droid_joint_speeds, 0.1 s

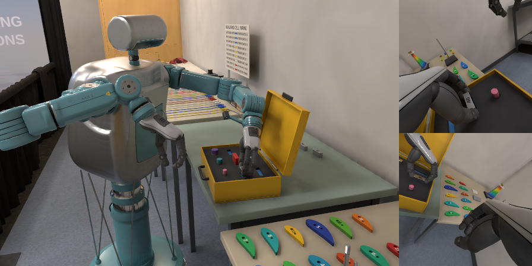R joints 97 90 -69 139 74 -77 51, 425 -337 982, 0 0 -100, 100 -1 0, 16, tips 15 31 125, 22 62 126, 4 62 125. L joints 92 7 -83 69 92 -49 3, 560 -118 884, -19 -20 -96, -53 85 -8, 35, tips 15 -21 124, 21 -71 125, 4 -71 125. Torso joints 214. Base. Camera 838 -1060 1347, -39 86 -33, 92 40 -5

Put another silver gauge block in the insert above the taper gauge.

[0.00, 0.01, 0.00, 0.00, 0.00, 0.01, -0.01, 0.84, 0.000, 0.000, 0.000, 0.000, 0.000, 0.000, 0.000, 0.000, 0.000, 0.06, -0.14, -0.02, -0.20, 0.06, -0.19, -0.02, 0.79, 0.000, 0.000, 0.000, 0.000, 0.000, 0.000, 0.000, 0.000, 0.000, 0.000, 0.000, 0.000, 0.00]
